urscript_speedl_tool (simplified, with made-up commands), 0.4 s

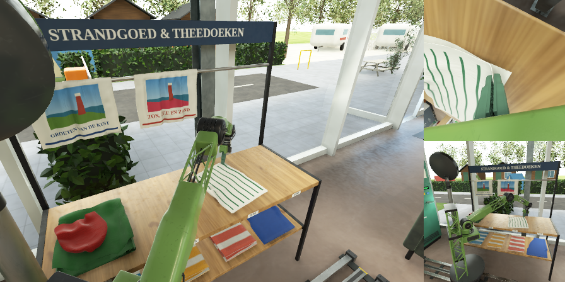R 74 847 1284, -13 93 -35, 33 37 87, 2. Base. Camera 1633, 0 46 89, 100 0 0

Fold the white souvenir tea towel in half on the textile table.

speedl(in_tool([-0.007, 0.000, 0.001, 0.00, 0.00, 0.00]), a=5)
rq_move(254)
set_base([0.000, 0.000, 0.000])
